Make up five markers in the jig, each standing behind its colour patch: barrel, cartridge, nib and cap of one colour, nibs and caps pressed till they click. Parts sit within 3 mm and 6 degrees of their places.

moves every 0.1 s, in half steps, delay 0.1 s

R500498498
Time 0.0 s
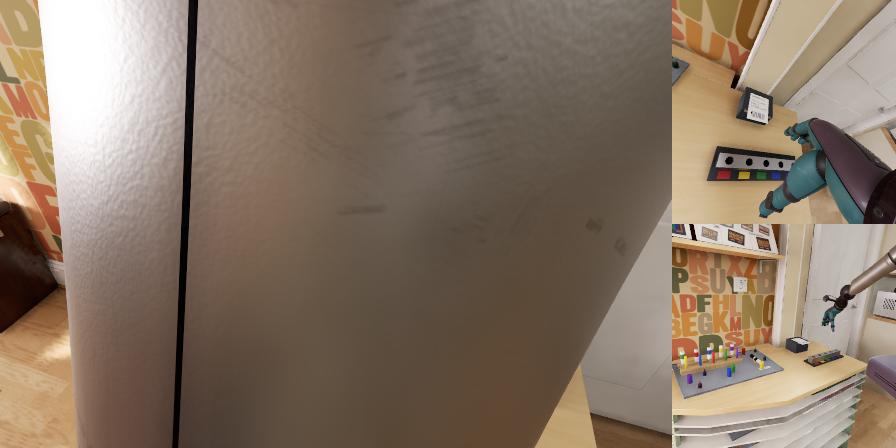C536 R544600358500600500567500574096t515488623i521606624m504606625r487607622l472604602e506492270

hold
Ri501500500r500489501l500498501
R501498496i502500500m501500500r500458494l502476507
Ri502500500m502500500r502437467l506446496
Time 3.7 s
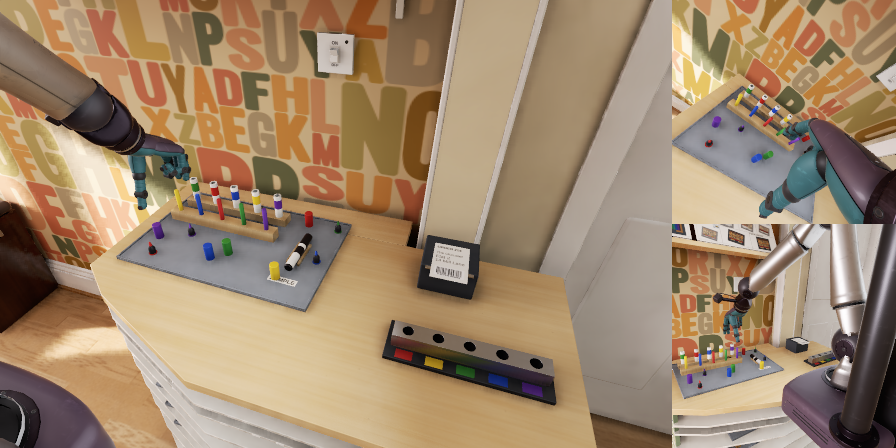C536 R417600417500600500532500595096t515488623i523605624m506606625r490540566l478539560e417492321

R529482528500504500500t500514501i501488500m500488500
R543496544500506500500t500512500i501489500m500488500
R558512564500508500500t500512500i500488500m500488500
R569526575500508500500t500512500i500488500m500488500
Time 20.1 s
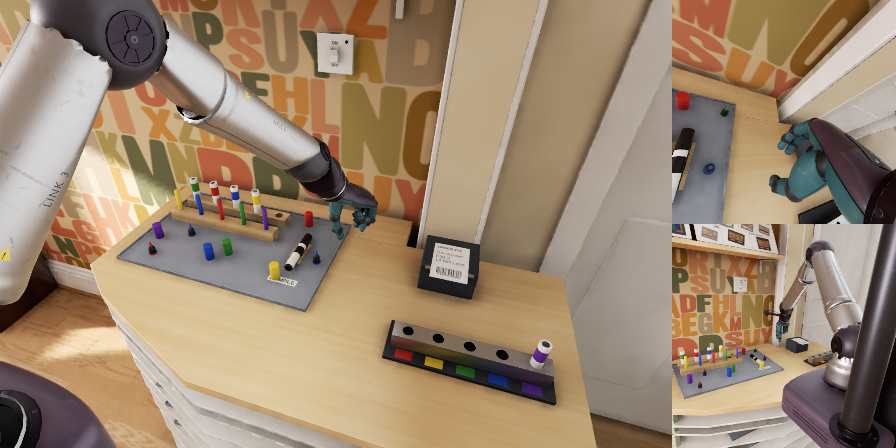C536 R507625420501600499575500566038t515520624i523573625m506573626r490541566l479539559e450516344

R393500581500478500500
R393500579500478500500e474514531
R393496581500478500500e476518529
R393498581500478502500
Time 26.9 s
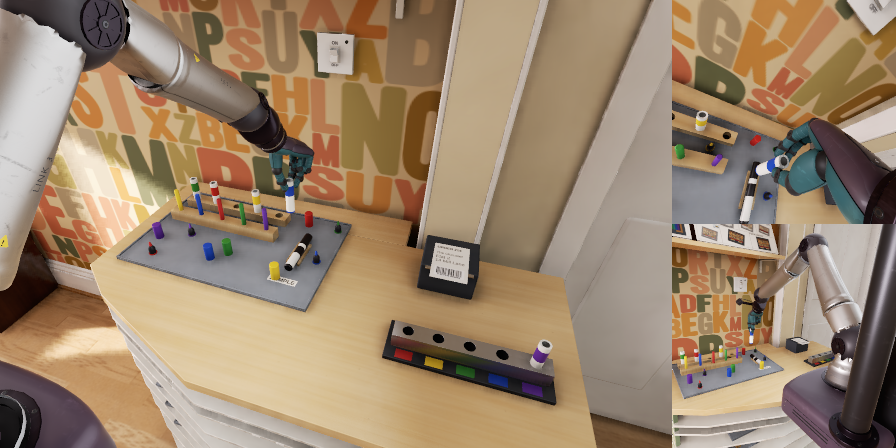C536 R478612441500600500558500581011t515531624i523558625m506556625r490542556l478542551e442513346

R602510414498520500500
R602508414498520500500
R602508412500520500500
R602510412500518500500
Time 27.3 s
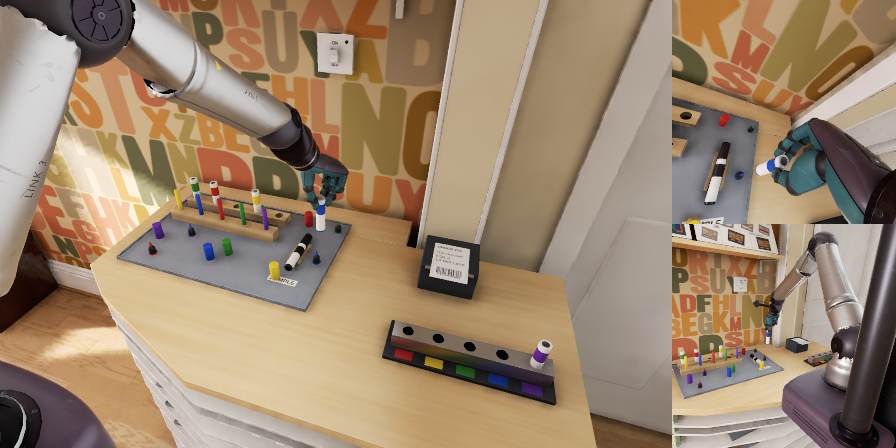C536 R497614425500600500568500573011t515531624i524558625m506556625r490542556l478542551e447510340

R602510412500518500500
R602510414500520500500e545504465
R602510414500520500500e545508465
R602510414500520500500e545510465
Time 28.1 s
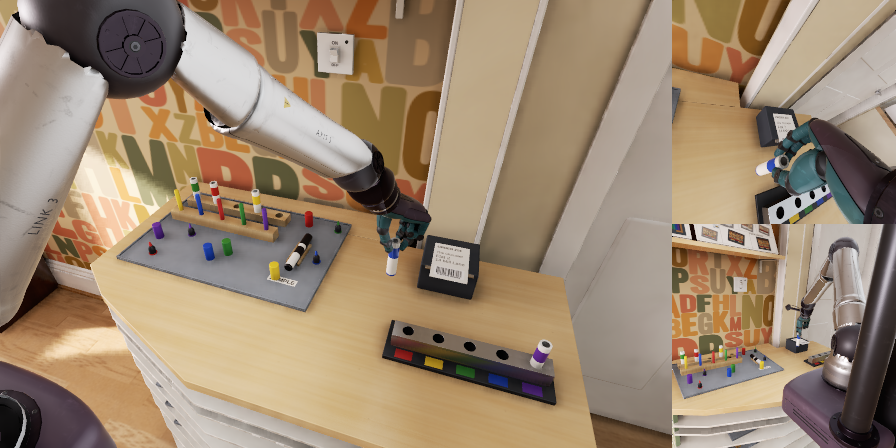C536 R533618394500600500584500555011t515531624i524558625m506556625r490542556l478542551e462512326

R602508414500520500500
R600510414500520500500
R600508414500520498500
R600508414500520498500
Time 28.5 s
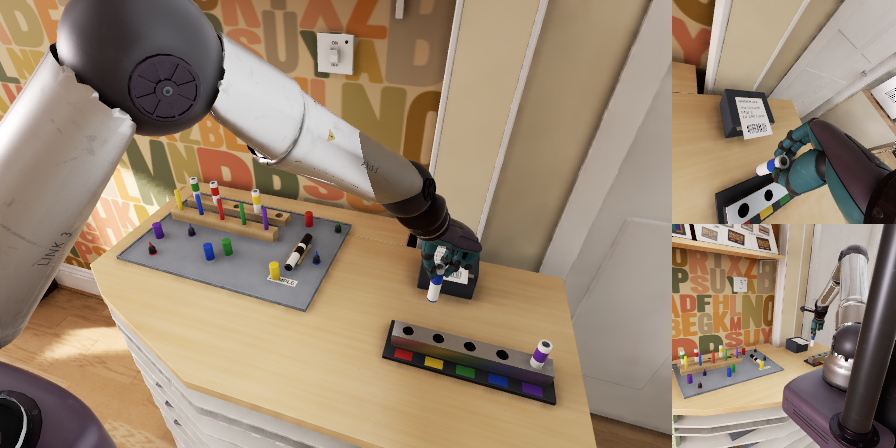C536 R553620377500600500591500542011t515531624i524558625m506556625r490542556l478542551e472518318

R600508414500520498500
R593510419500518500500
R582514428500516500500
R564516444500512500500
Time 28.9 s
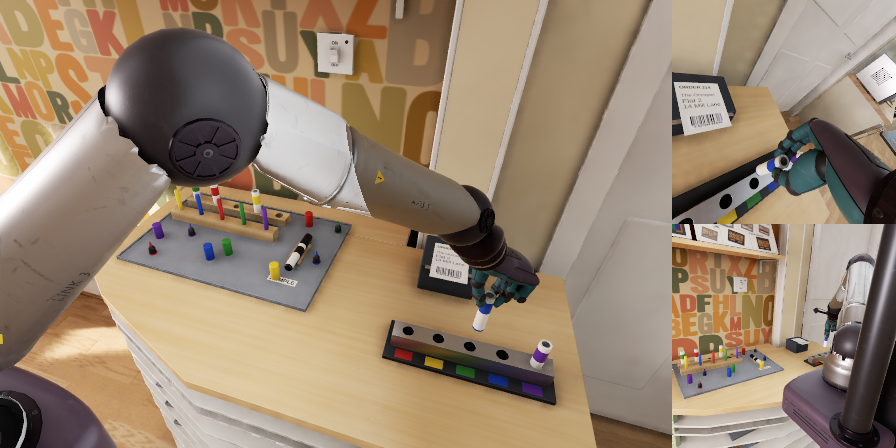C536 R569622363500600500594500533011t515531624i524558625m506556625r490542556l478542551e478523314

R543520461500510498500
R525520477
R509518489
R503510494
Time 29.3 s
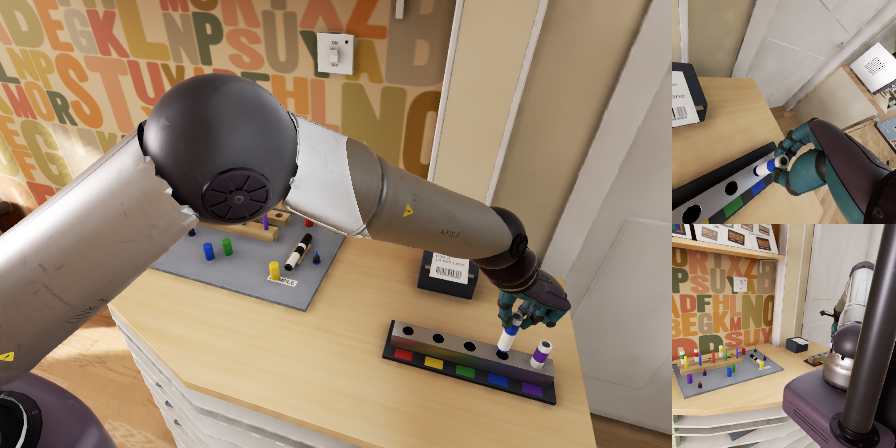C536 R577626357500600500596500528011t515531624i524558625m506556625r490542556l478542551e483529311

hold
hold
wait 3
R496498499
R494498501
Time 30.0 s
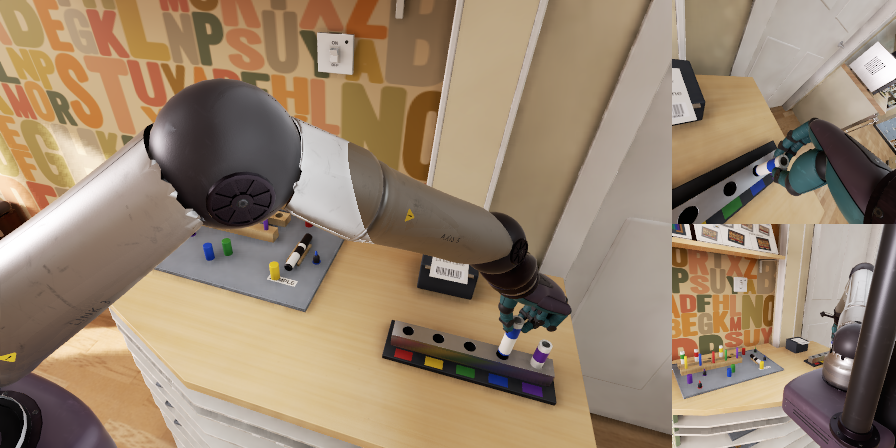C536 R577627357501600500596499527011t515531624i524558625m506556625r490542556l478542551e483529311

hold
hold
Rt499513496
hold
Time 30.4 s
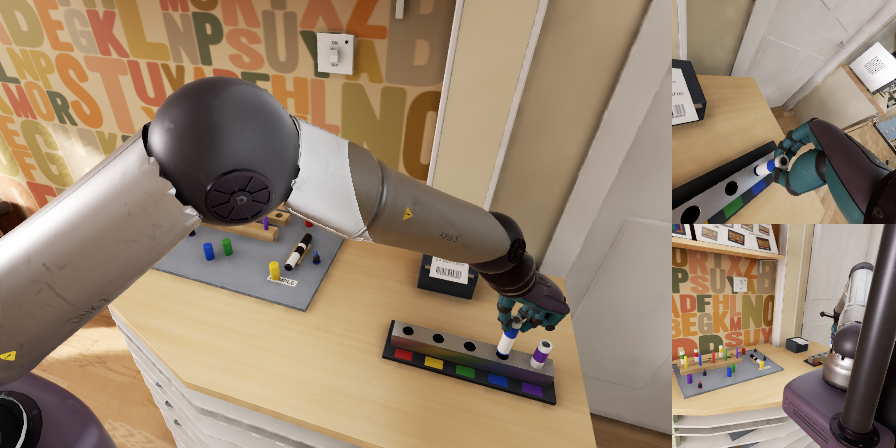C536 R576627357501600500596499527011t515531624i524558625m506556625r490542556l478542551e483529312

hold
hold
R498500500
R500504500500500498500
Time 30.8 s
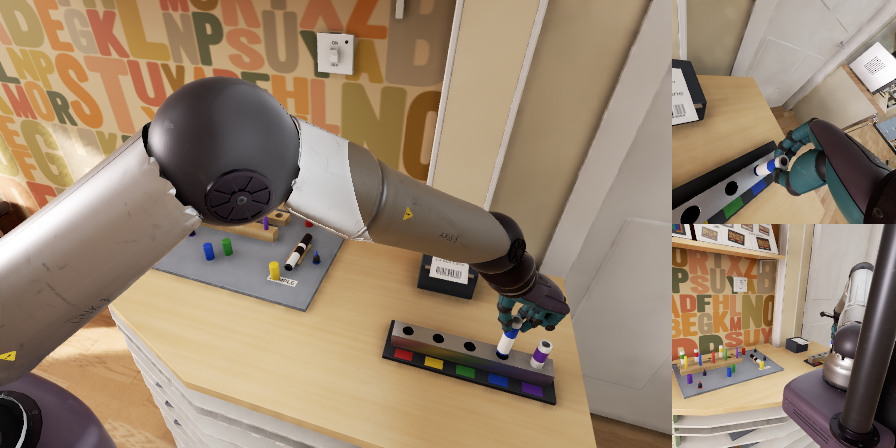C536 R576627357501600500596499528011t514531624i523558625m506556625r490542556l478542551e483529312

R500508500
R498510498
R496510498
R496510498
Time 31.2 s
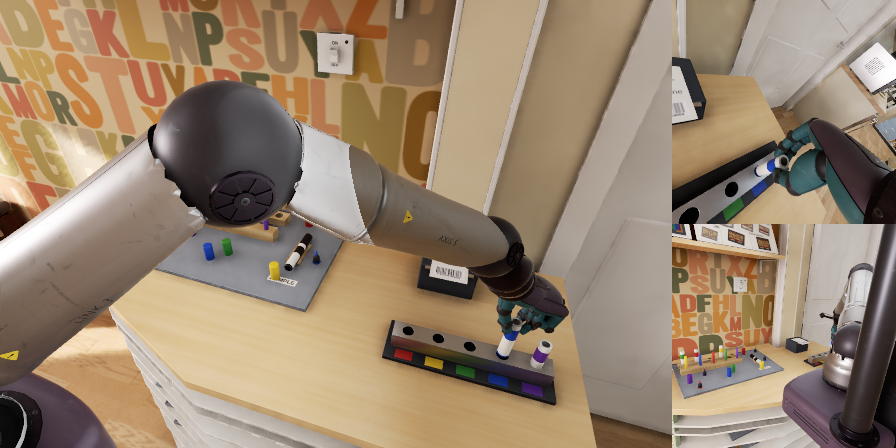C536 R577629357501600500596499528011t514531624i523558625m506556625r490542556l478542551e484530312

R498510500
R498512500
R498510500
R498510500
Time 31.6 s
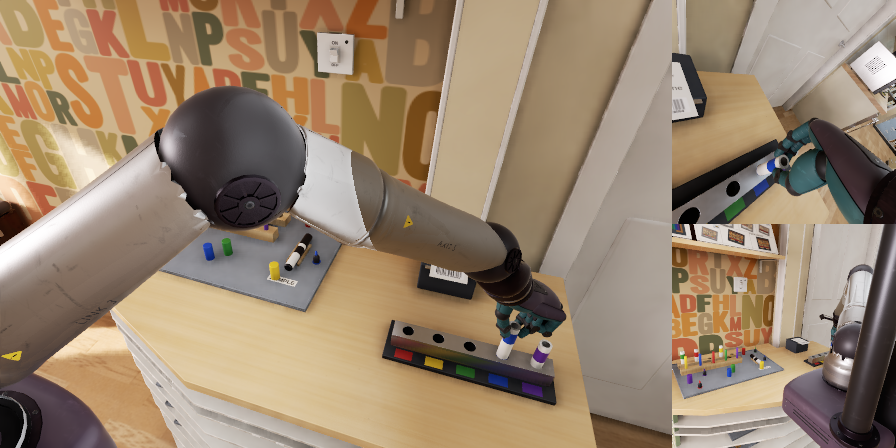C536 R577631357501600500596499528011t514531624i523558625m506556625r490542556l478542551e484531313

R498510498
R498512498
R498510498
R496510499
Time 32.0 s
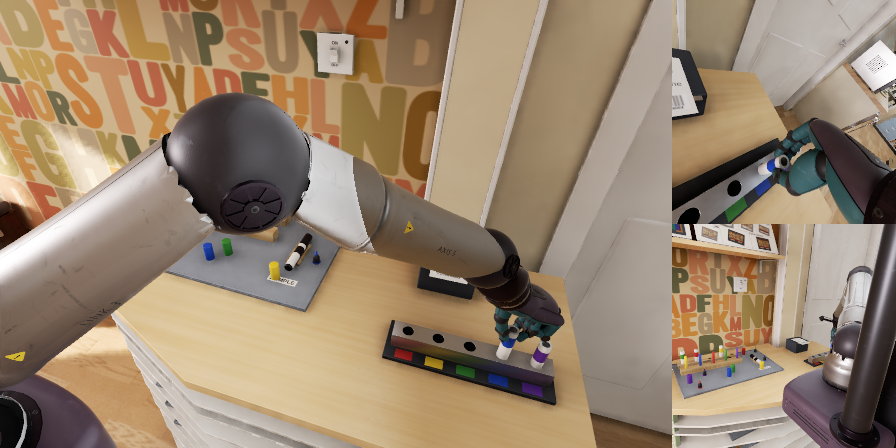C536 R577634357501600500596499528011t514531624i523558625m506556625r490542556l478542551e485532313

R496510499
R498510500t501513497i499494498m499491496
R498510500
R498510498
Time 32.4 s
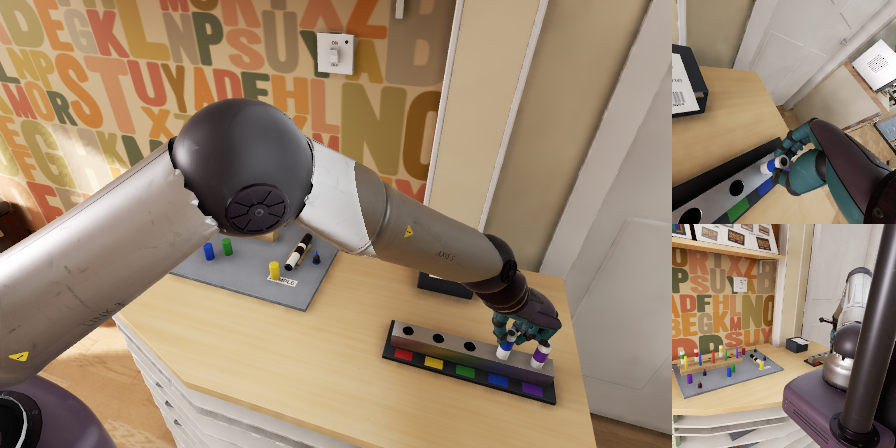C536 R577636357501600500596499528011t515530624i524558625m506556625r490542556l478542551e485534314

R498512498
R498508498
hold
hold
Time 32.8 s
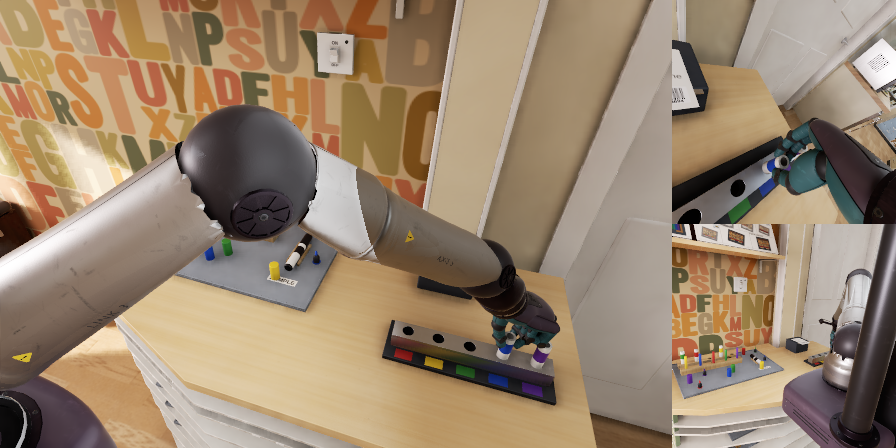C536 R577638357501600500596499528011t515530625i524558625m505555625r490542556l478542551e486535314

R496500498
hold
Rt500507498i499497499m500496498
R498496500t500499500i500500501m500499500
R498484500t500498500i500502500m500502500
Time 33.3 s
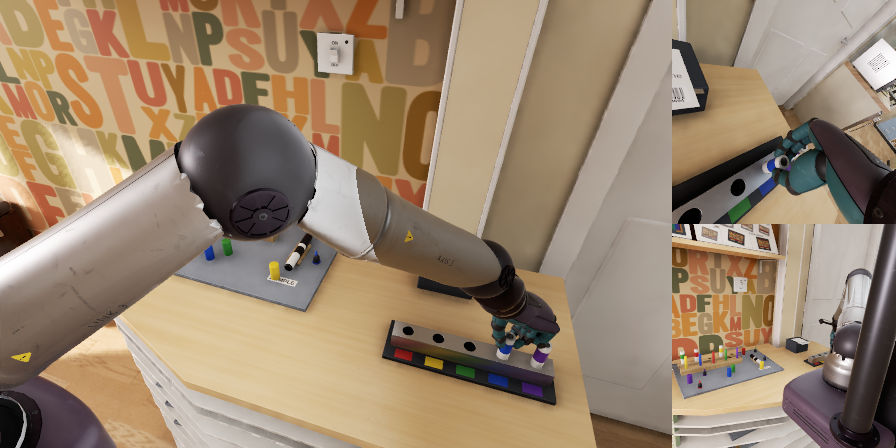C536 R577638357501600500596499528012t515529625i524558626m505555625r490542556l478542551e486535314

R498466500t500496500i500504500m500504500e496484487
R489448507500498500500t500491500i500512499m500514500r500499502l500499501e488470486
R469436518500494500500t500489500i500514500m500517500r500499504l500499503e477456491
R445442539500490500500t500495500m501513500e465448506
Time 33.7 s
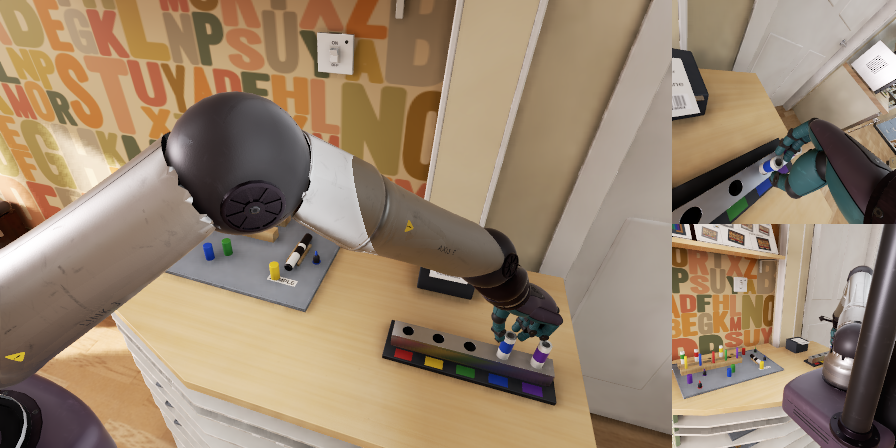C536 R575630358501600500596499529032t515521625i524569625m505568625r490542558l478541552e483530313

R418462560500484500500m501505500r500499507l501499506e457448521
R400482572500482500500i500501500r500499505e454454532
R391494577500480500500r500499505l500500503
R391496577500480500500l500500502
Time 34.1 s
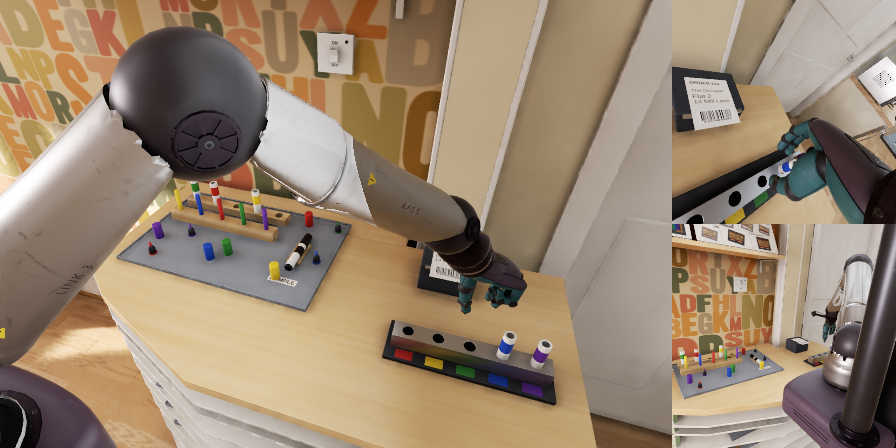C536 R559626370502600500592498538038t515520625i524573626m506573625r490540565l478540558e475521318

R391498577500478500500
R391498577500480502500l501499501
R391498577500480502500
R391498579500480500500
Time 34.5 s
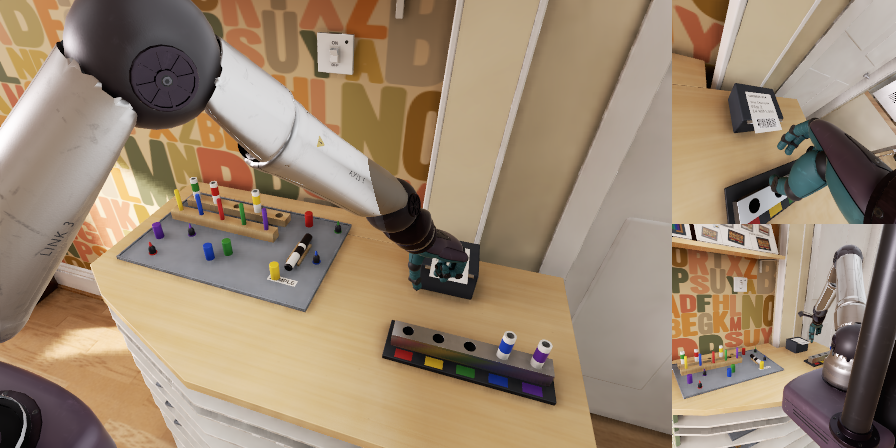C536 R543626383501600500587499549038t515520625i524573626m506573625r490540566l479539559e468517324

R391498577500478500500
R391498579500478500500
R393498577500480502500
R393498577500480502500
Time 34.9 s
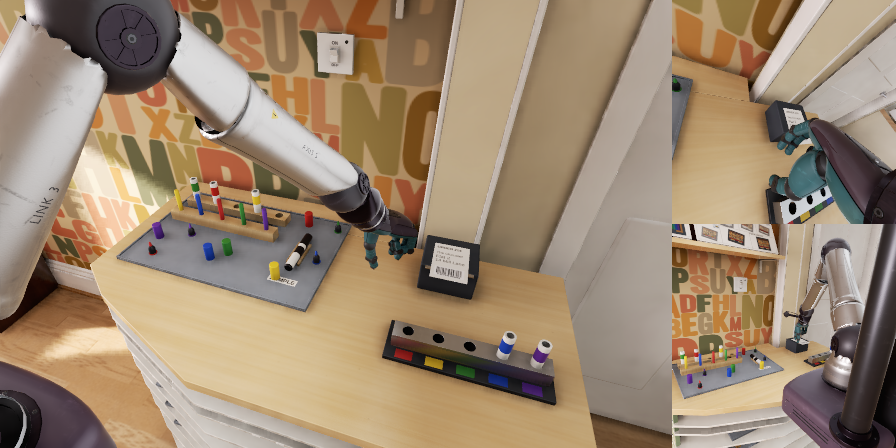C536 R521626399501600500579499561038t515520625i524573626m506573625r490540566l479539559e456513334

R393498577500480500500
R391500577500480500500
R391500577500480500500
R393498577500480500500e460502531
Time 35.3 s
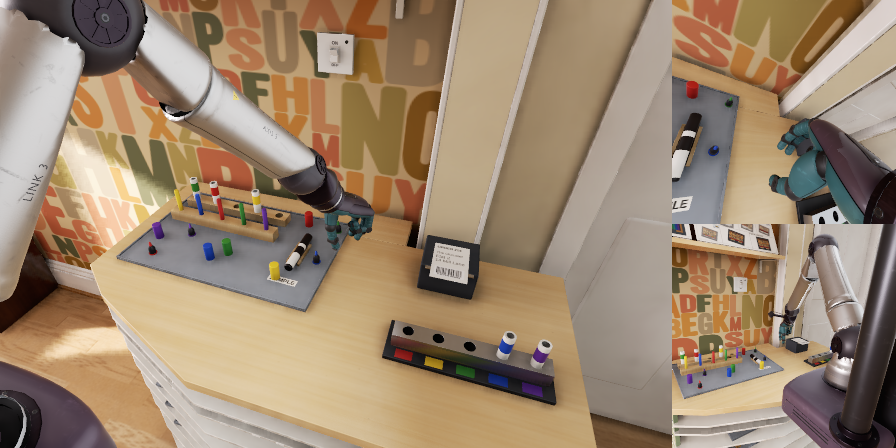C536 R505626412501600500572499569038t515520625i524573626m506573625r490540566l479539559e449512340

R393498577500478500500e464504530
R393498577500478500500
R393500577500480502500
R391500577500480502500
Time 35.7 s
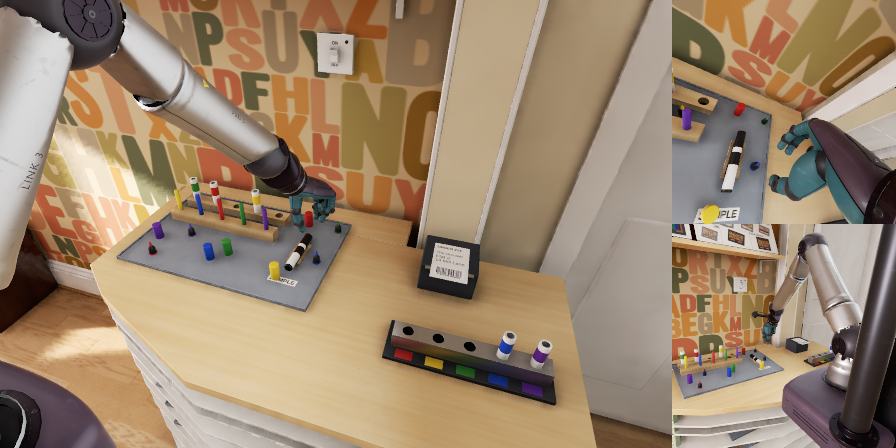C536 R483626428501600500561500579038t515520625i524573626m506573625r490540566l479539559e440513347

R393498577502480500500
R393498577502478500500
R393498577500480500500
R393498577500480500500
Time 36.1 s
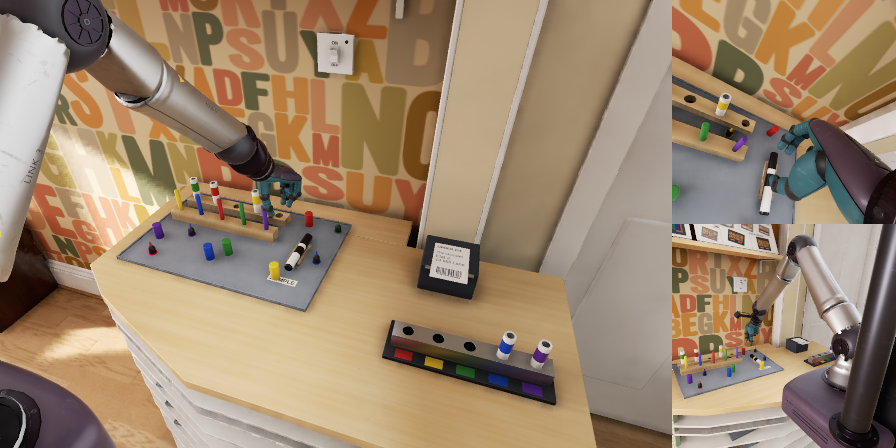C536 R464626443501600500551500586038t515520625i524573626m506573625r490540566l479539559e434516353

R393498577500480500500
R394498575502478500500
R394498575502478502500e486538534
R396498575500480502500e487544537
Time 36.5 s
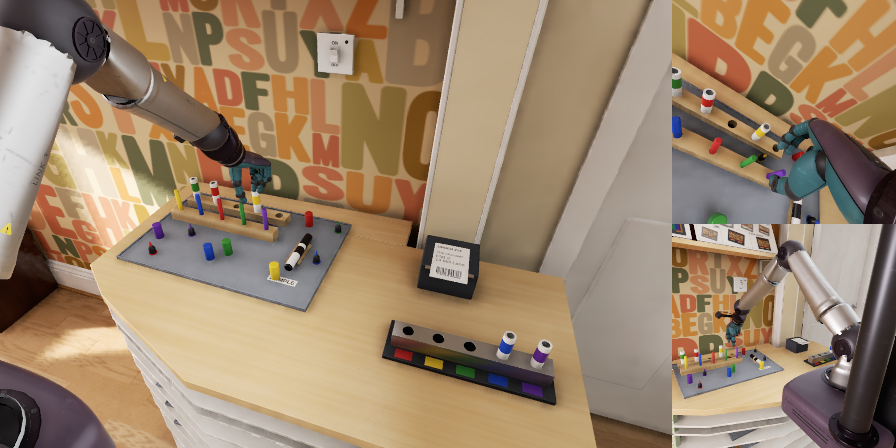C536 R445626457500600500539500592038t515520625i524573626m506573625r490540566l479539559e429521360

R395498577500480500500e485550540
R395498577500480500500
R394498575502480500500
R396498575502480500500
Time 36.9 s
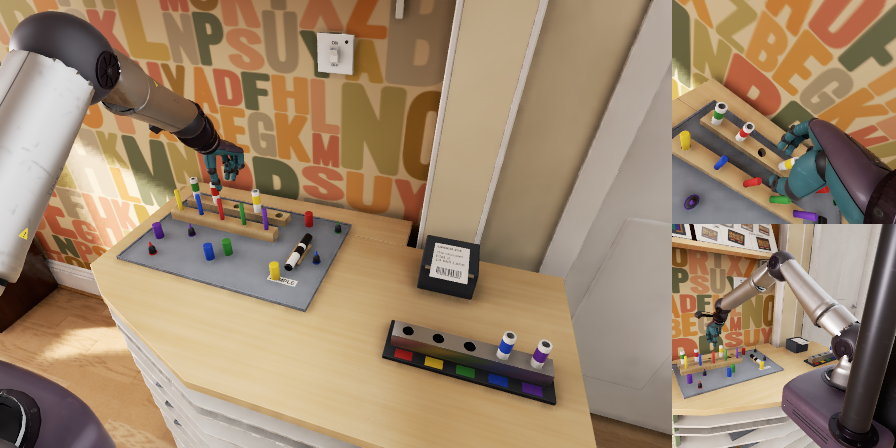C536 R426626472500600500527500596038t515520625i524573626m506573625r490540566l479539559e426531367

R394498575502480500500
R402500572502480502500
R413504563502482502500
R433510548502486500500
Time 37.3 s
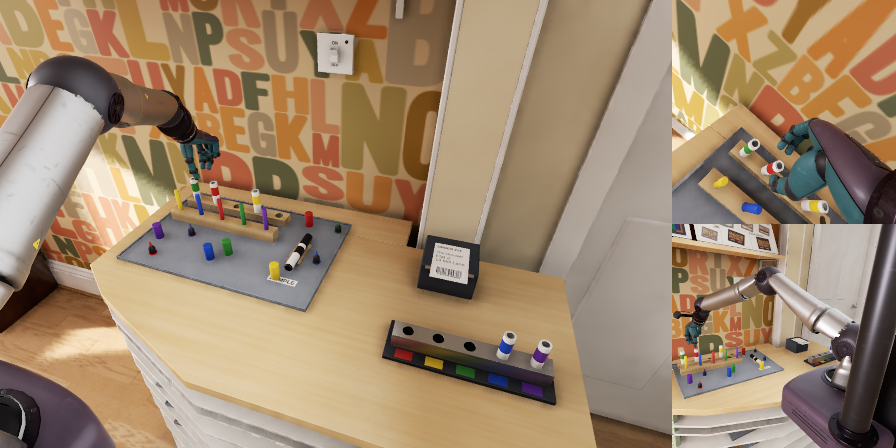C536 R408626486500600500515500599038t515520625i524573626m506573625r490540566l479539559e419545375

R452516532500490500500
R472518517
R489516507
R498510502502500500500
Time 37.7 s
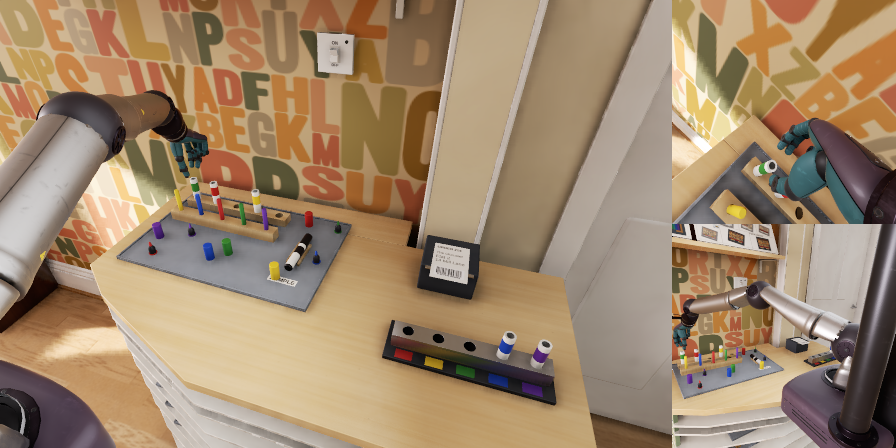C536 R402629491500600499511501599038t515520625i524573626m506573625r490540566l479539559e415554378

R500506498
hold
hold
hold
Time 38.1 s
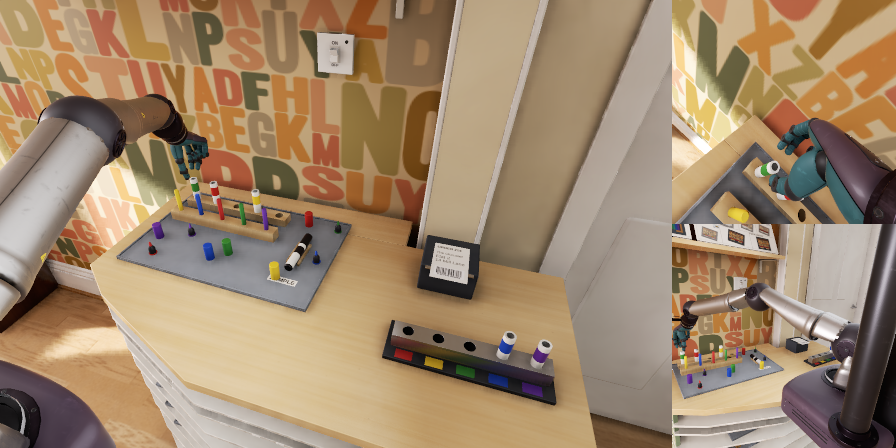C536 R402630491500600500511500599038t515520625i524573626m506573625r490540566l479539559e415555378

hold
hold
R502498496
R505498495
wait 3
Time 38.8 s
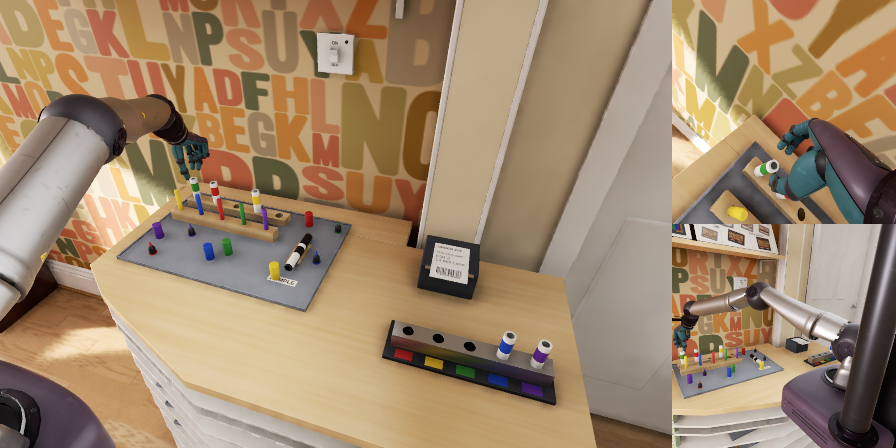C536 R402630490500600500511500599038t515520625i524573626m506573625r490540566l479539559e415554378

R502510496
R502524496
R502536496
R502538496
R501528496
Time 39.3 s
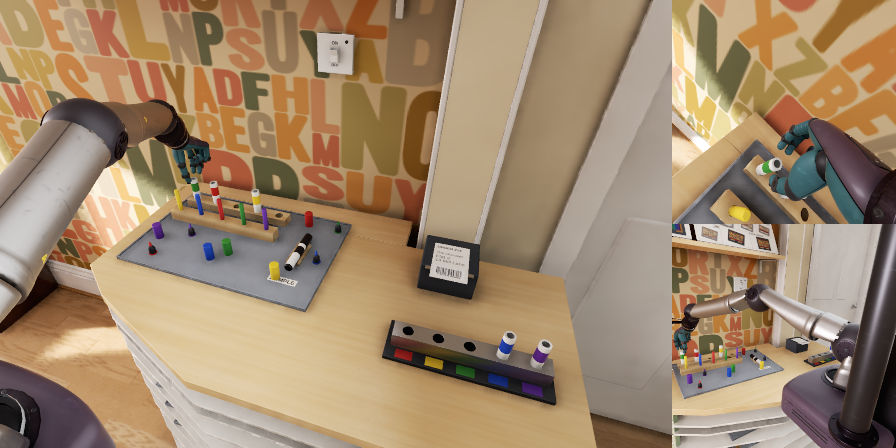C536 R402634490500600500511500599038t515520625i524573626m506573625r490540566l479539559e415556378

R501520496
hold
hold
hold
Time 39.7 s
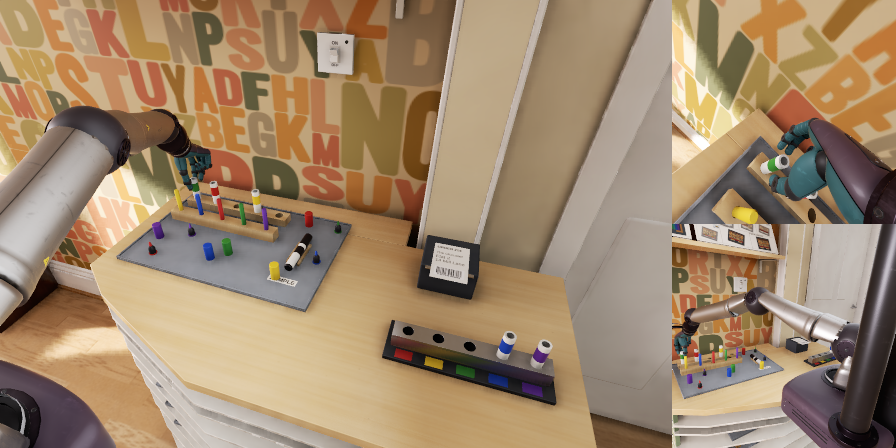C536 R402639490500600500511500599038t515520625i524573626m506573625r490540566l479539559e415559379

Rt500506500i500494500m500495500
hold
Rt500506500i500494500m500495500
Rt500505500i500494500m500495500
Rt500505500i500494500m500495500
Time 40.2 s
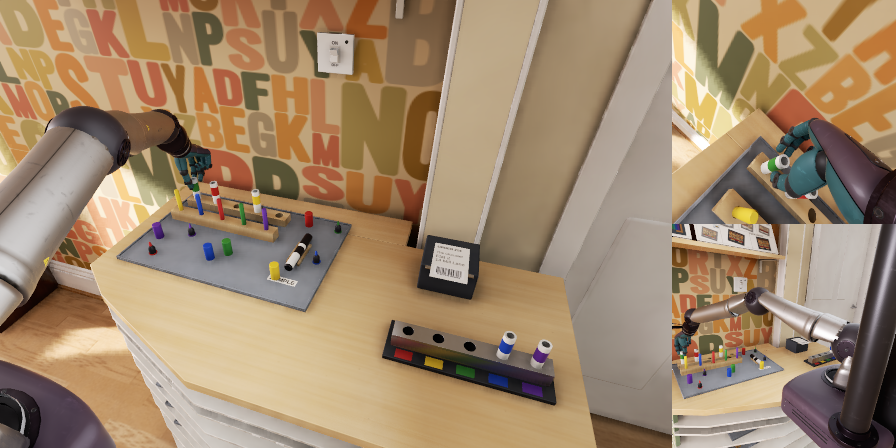C536 R402639490500600500511500599027t515526625i524567626m506568625r490540566l479539559e415559379

Rt500505500i500494500m500495500
Rt500505500i500494500m500495500
Rt500505500i500494500m500495500
Rt500501500i500498500m500495500
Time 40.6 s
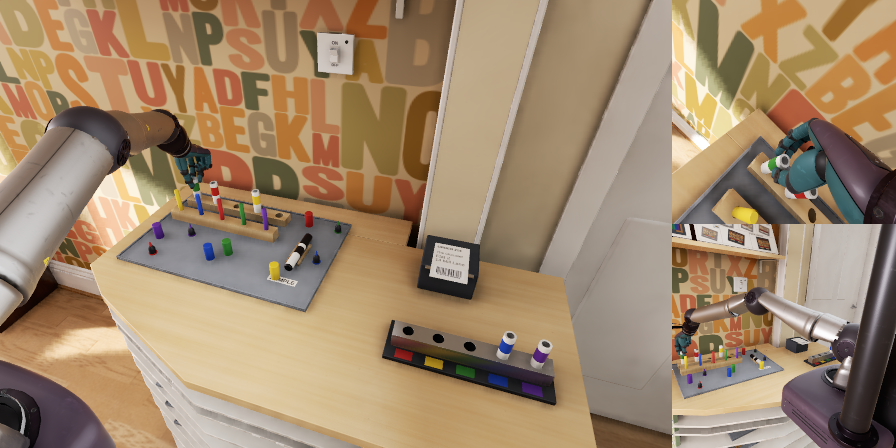C536 R402639490500600500511500599015t515531625i524561626m506562625r490540566l479539559e415559379

R501490496t500505498i499497499m500499499
R501478496t501514496i499494498m500496498r500501498l500500499
R500458498t502521493i498491496m500494496r500500497l500500497
R502438496t502519494m500492497l501500497
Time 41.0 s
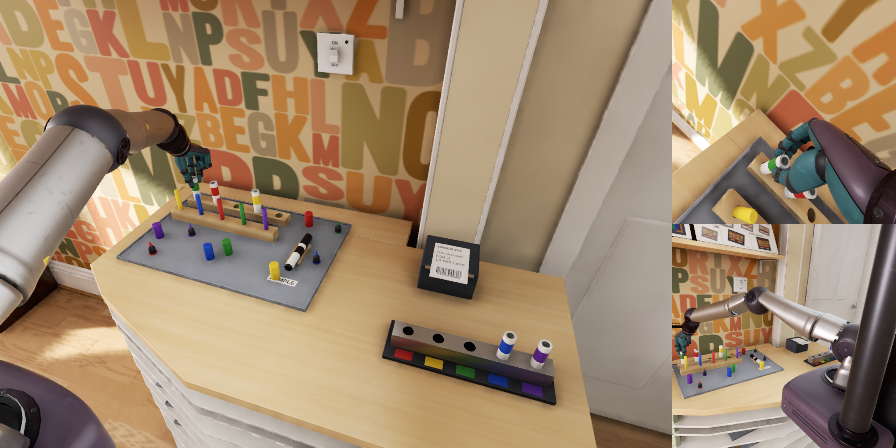C536 R402637490500600500511500599012t514533624i524559626m506561625r490540565l479539559e415557378

R509416493i498490496m499491496r500500497
R518400484500502500500t503518494i498489497r500500497l501501498
R538398469500508500500l500500498
R561406451500514500500r500500497l500500498e540404459
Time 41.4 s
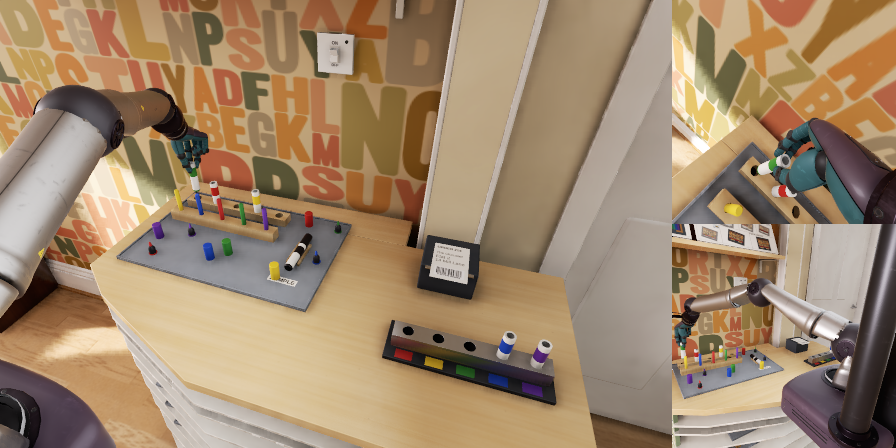C536 R403624490500600500511500599011t514533624i524558625m506560625r490540562l479539556e416549376

R583426434500518500500t503519493l500500498
R595446423500518500500t504520493i498489496r500500497l500501498
R601466418500520500500m500491496r500501497l500501498
R603478416498522500500
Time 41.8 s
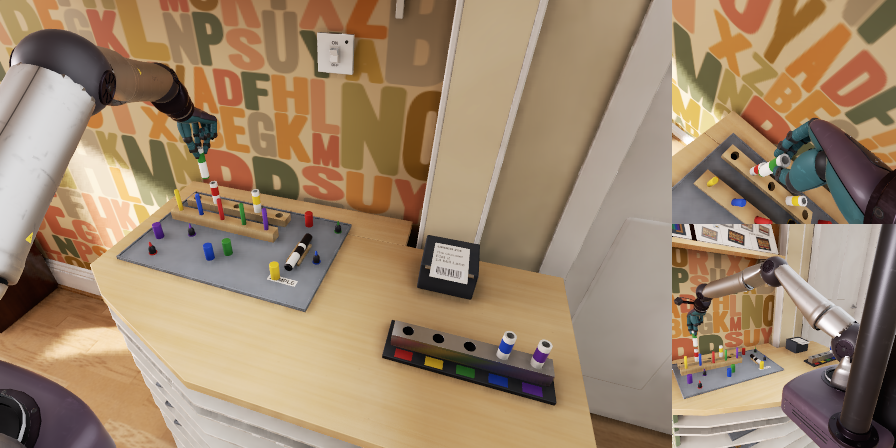C536 R416610479500600501521499598010t514534624i524558626m506560625r491540559l479540553e423531367

R605490417498522502500t503520493r499501499l500501499
R605496417498522502500
R608498415500522500500i497488495r499501499l500501499
R606498415500522500500
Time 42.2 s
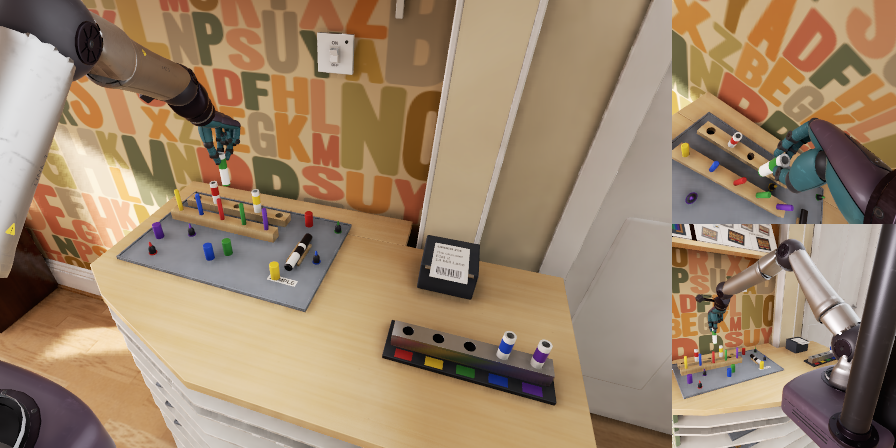C536 R437608463500600500535500594010t515534624i524558626m506560625r490541557l478541551e430516355

R606500415500522500500
R605500417500522500500r500502499
R605500417498522500500
R606500415498522500500e527476459
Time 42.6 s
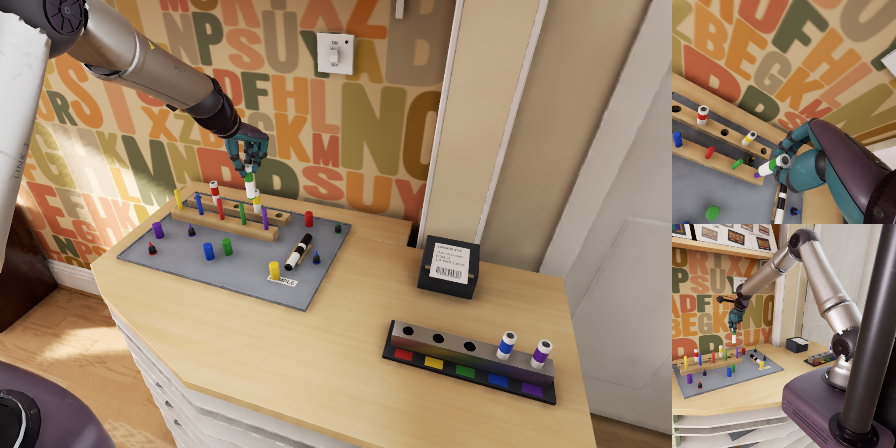C536 R453608450500600501546499589010t514533624i524558626m506560625r490542556l478542551e432510348

R606500415500522500500e529480459
R606502415500522500500
R605500417500522500500
R605502417498522500500
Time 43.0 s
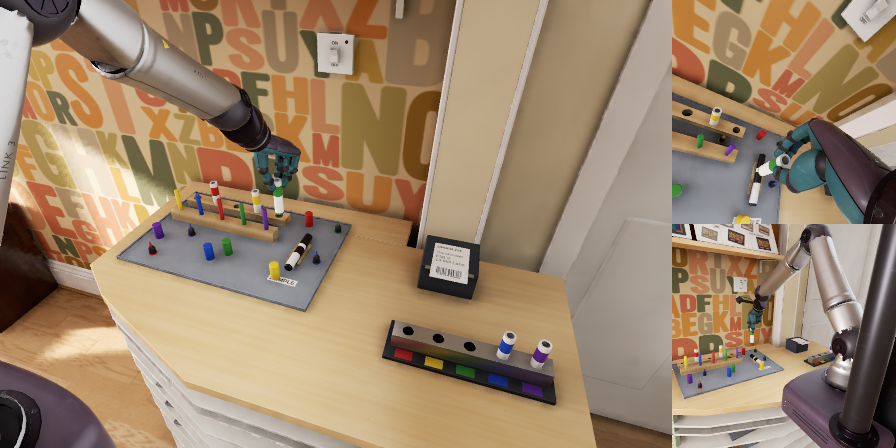C536 R474609432500600501559500580010t514533624i524558626m506560625r490543556l478542551e437505339

R605500417498522500500
R605500417500522500500
R605500417500522498500
R603500416500522498500
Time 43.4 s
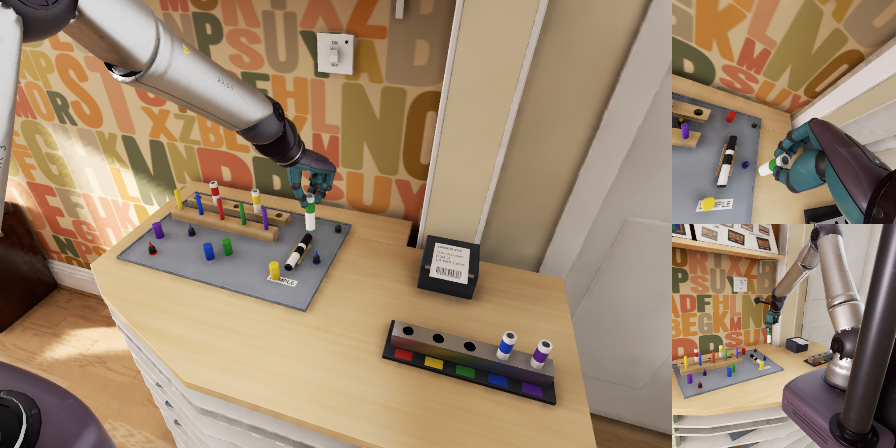C536 R491609419500600500569500573010t514533624i524558626m506560625r490543556l478542551e441504334

R603502416500522500500
R606500415500522500500
R605500417500522500500
R603500416500522500500e545508467
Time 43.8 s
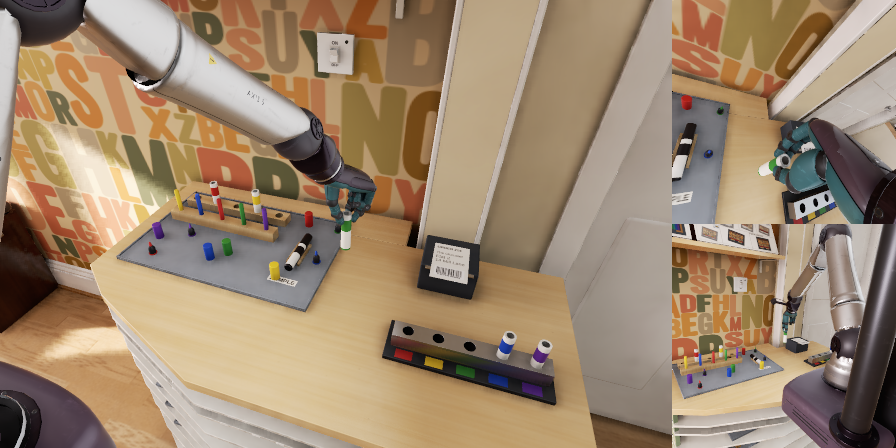C536 R509609404500600500578500563010t514533624i524558626m506560625r490543556l478542551e447504329

R603502416500522500500e546510468
R603500416500522498500e546512468
R603500416500522498500e544516471
R603502416500522500500e544518473
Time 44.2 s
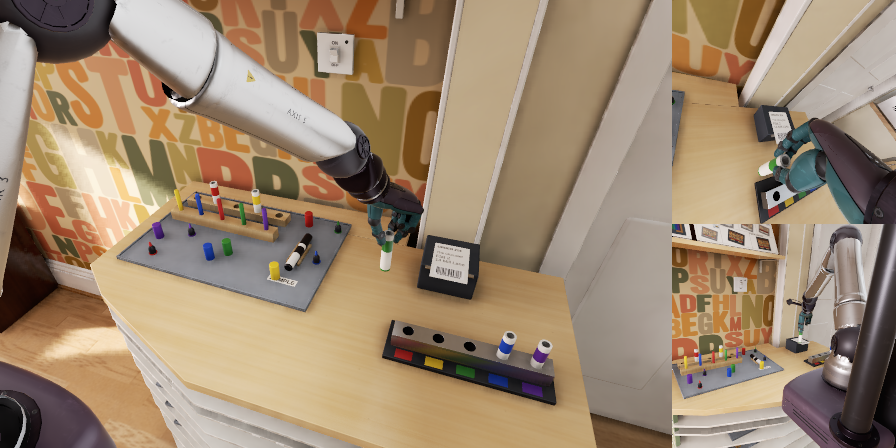C536 R528610389500600500586500551010t514533624i524558626m506560625r490543556l478542551e455505323

R603504416500522500500e545524476
R603510416500522500500
R599522418500522498500
R595536423500520498500
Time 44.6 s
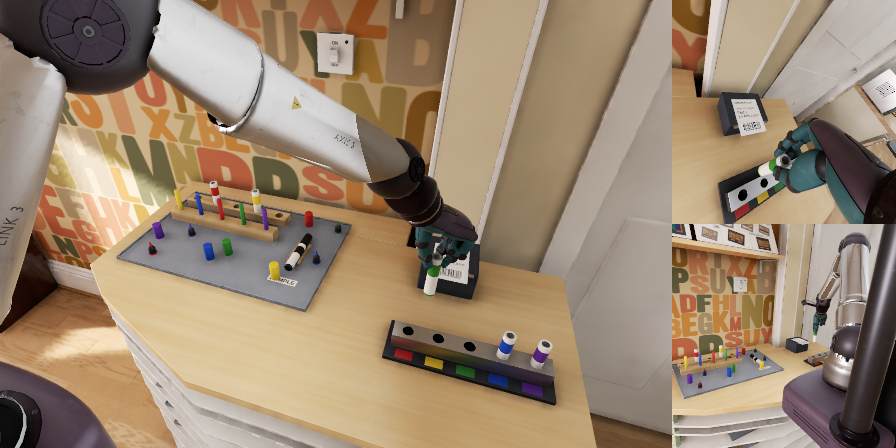C536 R547611374500600500592500539010t514533624i524558626m506560625r490543556l478542551e463509318

R577552437500516498500
R556560453500512500500
R532558472
R514548486500504498500t505520493
